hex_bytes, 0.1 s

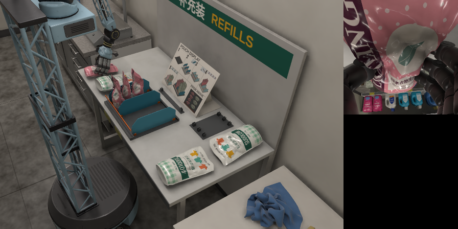R -509 1265 1932, -40 86 -32, 47 -11 -88, 56, tips 0 -43 175, 30 39 178, 0 37 177, -30 34 177. Camera 1301, 0 66 75, 100 0 0

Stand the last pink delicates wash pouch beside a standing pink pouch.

800800800800800800C2F8007DC8188008008008008008008007FD80D
